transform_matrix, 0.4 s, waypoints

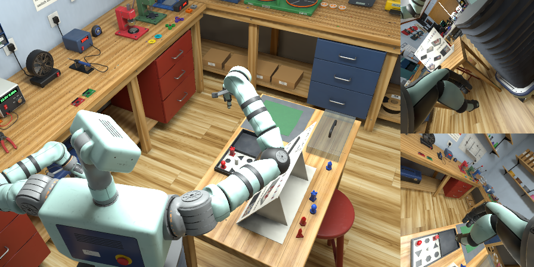R 568 -229 402, 3 2 -100, 94 35 4, 27, tips 12 20 105, 18 59 106, 3 59 106. L 301 300 112, 0 0 -100, 0 100 0, 26, tips 12 -20 105, 18 -59 106, 4 -58 105. Base. Camera -537 -433 1320, 69 20 -69, 22 -97 -6
right matrix: -0.349 0.937 0.032 0.568 0.937 0.348 0.025 -0.229 0.012 0.039 -0.999 0.402; gripper: 0.027; thumb: 0.012 0.020 0.105; index: 0.018 0.059 0.106; middle: 0.003 0.059 0.106
left matrix: -1.000 0.003 -0.002 0.301 0.003 1.000 -0.002 0.300 0.002 -0.002 -1.000 0.112; gripper: 0.026; thumb: 0.012 -0.020 0.105; index: 0.018 -0.059 0.106; middle: 0.004 -0.058 0.105
base: 0.000 0.000 0.000

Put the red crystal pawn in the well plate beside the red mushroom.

right matrix: -0.418 0.908 0.027 0.542 0.908 0.418 0.021 -0.297 0.008 0.033 -0.999 0.482
left matrix: -1.000 0.003 -0.002 0.300 0.003 1.000 -0.002 0.300 0.002 -0.002 -1.000 0.112; middle: 0.004 -0.058 0.106
